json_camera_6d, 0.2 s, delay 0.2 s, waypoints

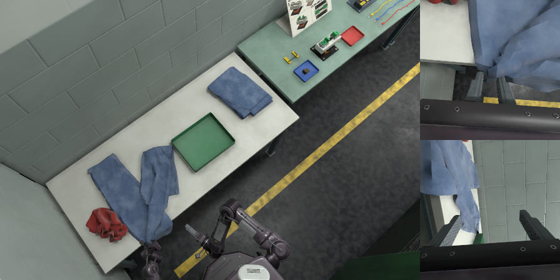R -128 506 2023, -78 -59 22, 1 -36 -93, 99. L -371 631 2109, -33 -5 94, 77 -59 24, 22. Base. Camera 2206, 1 -36 -93
{"right": {"position": [-0.128, 0.506, 2.023], "rotation": [-0.624, 0.726, -0.288, 0.011, -0.360, -0.933], "gripper": 0.099}, "left": {"position": [-0.371, 0.631, 2.109], "rotation": [-0.543, -0.808, -0.231, 0.773, -0.588, 0.239], "gripper": 0.022}, "base": [0.000, 0.000, 0.000]}

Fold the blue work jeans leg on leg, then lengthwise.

{"right": {"position": [-0.128, 0.506, 2.024], "rotation": [-0.624, 0.729, -0.283, 0.009, -0.355, -0.935], "gripper": 0.099}, "left": {"position": [-0.359, 0.631, 2.073], "rotation": [-0.539, -0.810, -0.229, 0.776, -0.584, 0.238], "gripper": 0.022}, "base": [0.000, 0.000, 0.000]}
